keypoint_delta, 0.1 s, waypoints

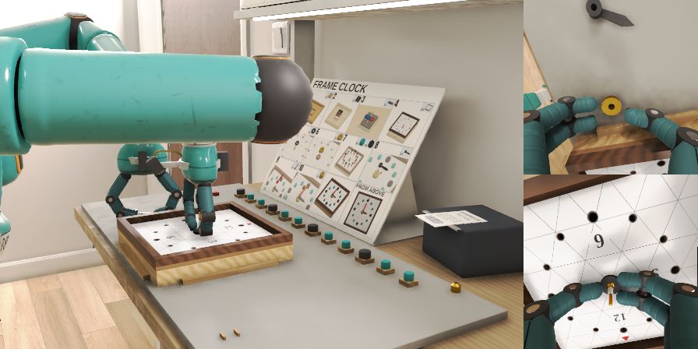R -101 295 870, -1 100 0, -30 0 96, 15, tips 0 -18 130, 12 15 131, -12 13 131. L -217 307 984, -1 100 -1, 98 1 22, 29, tips 0 24 130, 12 -22 131, -12 -23 131. Base. Camera 337, 0 22 97, 100 1 0

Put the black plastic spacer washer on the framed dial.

R500500500496500514504500486t500505498i500494496m500496498 L501504500496500499504500501t500500500i500499500m500499500 B500500500
